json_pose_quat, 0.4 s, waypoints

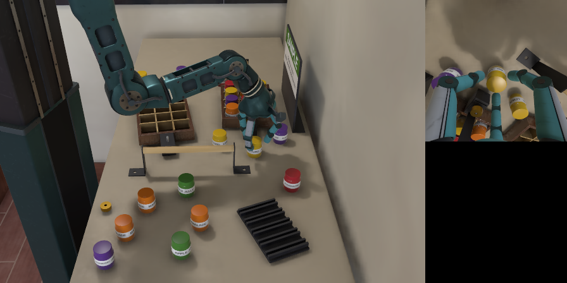R 391 229 892, 0 0 -100, -91 -42 0, 50, tips 0 -33 152, 29 17 152, -29 17 152. Base. Camera 608 -783 1632, -26 77 -59, 95 31 -1
{"arm": {"position": [0.391, 0.229, 0.892], "rotation": [0.002, 0.841, -0.541, -0.001], "gripper": 0.050, "thumb": [0.000, -0.033, 0.152], "index": [0.029, 0.017, 0.152], "middle": [-0.029, 0.017, 0.152]}, "base": [0.000, 0.000, 0.000]}

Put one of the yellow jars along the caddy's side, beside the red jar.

{"arm": {"rotation": [0.001, 0.841, -0.541, -0.001], "gripper": 0.038, "thumb": [0.000, -0.026, 0.152], "index": [0.024, 0.014, 0.152], "middle": [-0.023, 0.013, 0.152]}}
